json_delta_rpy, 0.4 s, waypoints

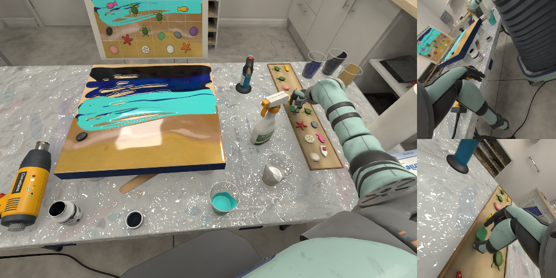R 479 -612 20, 0 0 -100, 93 -37 0, 26, tips 13 13 104, 13 66 105, 5 36 62. L 270 517 101, -7 -3 -100, -41 91 0, 81, tips 13 16 100, 18 -95 101, 3 -95 102. Base. Head -25 50. Camera 116 -32 614, 50 -27 -83, -42 -91 5

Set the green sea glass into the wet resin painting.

{"right": {"position": {"x": 0.8, "y": 0.1, "z": -0.4}, "grip": 0.23, "thumb": {"thumb_x": 0.0, "thumb_y": 5.0, "thumb_z": 0.0}, "index": {"index_x": 0.0, "index_y": -5.3, "index_z": 0.0}, "middle": {"middle_x": 0.0, "middle_y": 0.0, "middle_z": 0.1}}, "left": {"thumb": {"thumb_x": -0.3, "thumb_y": 0.5, "thumb_z": -0.2}, "index": {"index_x": 0.3, "index_y": 0.1, "index_z": 0.3}}, "head": {"pan": 0.1, "tilt": -0.1}}
